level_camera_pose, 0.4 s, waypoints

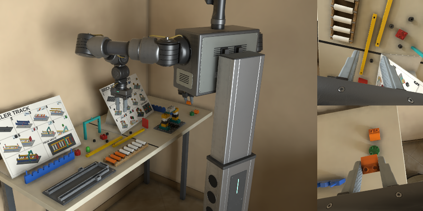R 219 741 2012, 23 88 41, 87 0 -50, 31. L -195 646 1618, 0 100 0, -82 0 57, 41. Base. Camera 855, 1 36 93, 100 -2 0
R555685753523588541587500450031 L451662654500600500418500557041 B500500500

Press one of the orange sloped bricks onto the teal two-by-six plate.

R538679735526588539584499446000 L451662654499600500418500558041
